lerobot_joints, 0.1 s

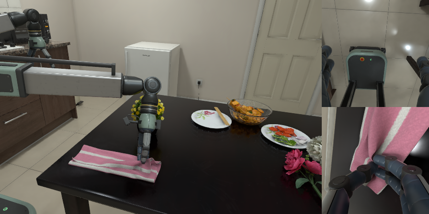R joints 65 86 265 -32 -95 -89, 208 -810 31, -55 -9 -83, 75 38 -54, 0, tips 0 -4 146, 12 5 148, -12 5 147. L joints -25 104 189 0 -104 115, 585 -80 191, 0 0 -100, 0 -100 0, 126, tips 0 75 145, 12 -74 147, -12 -74 147. Torso joints 528. Camera -311 -1002 469, 88 24 -41, 28 -96 4
{"right_j1.pos": 64.7, "right_j2.pos": 85.6, "right_j3.pos": 265.2, "right_j4.pos": -32.5, "right_j5.pos": -95.2, "right_j6.pos": -89.1, "right_grip.pos": 0, "right_thumb_x.pos": 0.0, "right_thumb_y.pos": -4.4, "right_thumb_z.pos": 146.1, "right_index_x.pos": 11.5, "right_index_y.pos": 5.2, "right_index_z.pos": 147.6, "right_middle_x.pos": -11.5, "right_middle_y.pos": 5.4, "right_middle_z.pos": 147.0, "left_j1.pos": -25.0, "left_j2.pos": 104.1, "left_j3.pos": 189.1, "left_j4.pos": 0.0, "left_j5.pos": -104.1, "left_j6.pos": 115.0, "left_grip.pos": 100, "left_thumb_x.pos": 0.0, "left_thumb_y.pos": 75.2, "left_thumb_z.pos": 145.4, "left_index_x.pos": 11.5, "left_index_y.pos": -74.1, "left_index_z.pos": 146.5, "left_middle_x.pos": -11.5, "left_middle_y.pos": -74.1, "left_middle_z.pos": 146.5, "t1.pos": 527.6}

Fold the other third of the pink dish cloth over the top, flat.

{"right_j1.pos": 65.1, "right_j2.pos": 85.8, "right_j3.pos": 265.9, "right_j4.pos": -32.6, "right_j5.pos": -95.2, "right_j6.pos": -89.6, "right_grip.pos": 4, "right_thumb_x.pos": 0.0, "right_thumb_y.pos": -15.5, "right_thumb_z.pos": 145.4, "right_index_x.pos": 11.5, "right_index_y.pos": 14.3, "right_index_z.pos": 147.0, "right_middle_x.pos": -11.5, "right_middle_y.pos": 14.5, "right_middle_z.pos": 146.4, "left_j1.pos": -25.0, "left_j2.pos": 104.1, "left_j3.pos": 189.1, "left_j4.pos": 0.0, "left_j5.pos": -104.1, "left_j6.pos": 115.0, "left_grip.pos": 100, "left_thumb_x.pos": 0.0, "left_thumb_y.pos": 75.2, "left_thumb_z.pos": 145.4, "left_index_x.pos": 11.5, "left_index_y.pos": -74.1, "left_index_z.pos": 146.5, "left_middle_x.pos": -11.5, "left_middle_y.pos": -74.1, "left_middle_z.pos": 146.5, "t1.pos": 527.6}
